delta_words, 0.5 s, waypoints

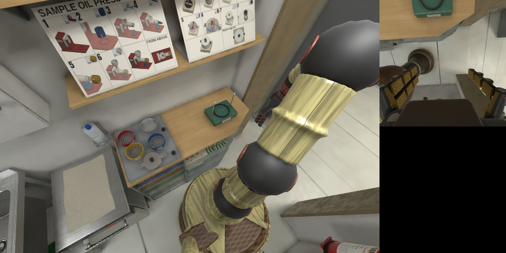R 432 697 482, 0 100 0, 89 0 46, 132. Base. Camera 1015, 0 85 53, 100 0 0

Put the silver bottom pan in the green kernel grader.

R right 1 down 127 B500500500
